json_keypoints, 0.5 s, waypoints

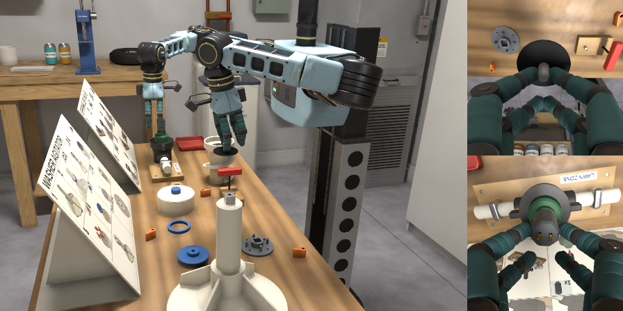R 514 -121 158, 0 0 -100, 12 99 0, 26, tips 19 -21 131, 19 21 131, -19 19 131, -19 -18 131. L 372 319 230, -21 0 -98, 0 -100 0, 7, tips 19 10 131, 19 -13 131, -19 -7 130, -19 4 130. Base. Camera 636 1230 568, -26 -89 -37, -96 27 2
{"right": {"points": [514.3, -121.6, 278.1, 511.7, -144.0, 158.0, 516.9, -98.7, 158.1], "thumb": [18.7, -20.6, 131.3], "index": [18.6, 21.3, 130.9], "middle": [-18.6, 19.4, 130.8], "ring": [-18.6, -18.2, 131.2]}, "left": {"points": [396.8, 318.9, 347.7, 372.1, 305.5, 230.2, 372.0, 332.6, 230.3], "thumb": [18.6, 9.9, 130.8], "index": [18.6, -13.4, 130.8], "middle": [-18.6, -7.4, 130.3], "ring": [-18.6, 4.3, 130.4]}, "base": [0.0, 0.0, 0.000]}

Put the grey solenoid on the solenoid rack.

{"right": {"points": [514.3, -121.1, 278.1, 511.6, -144.2, 158.0, 517.1, -97.4, 158.1], "thumb": [18.6, -21.5, 131.2], "index": [18.6, 22.3, 130.9], "middle": [-18.6, 12.0, 130.8], "ring": [-18.6, -9.0, 131.2]}, "left": {"points": [397.0, 319.3, 347.6, 372.2, 309.4, 230.2, 372.2, 329.4, 230.2], "thumb": [18.6, 3.4, 128.1], "index": [18.6, -3.8, 127.4], "middle": [-18.6, 1.4, 126.2], "ring": [-18.6, -4.1, 126.1]}, "base": [0.0, 0.1, 0.000]}
